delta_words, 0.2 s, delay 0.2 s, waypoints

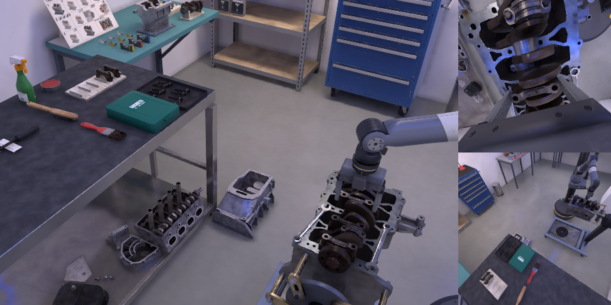R 370 854 933, 0 100 0, 89 0 -45, 95. Base. Camera 1864, 1 60 80, 100 -2 0

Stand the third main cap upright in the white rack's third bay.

R up 12 tipaway 0 close 10 B500501500
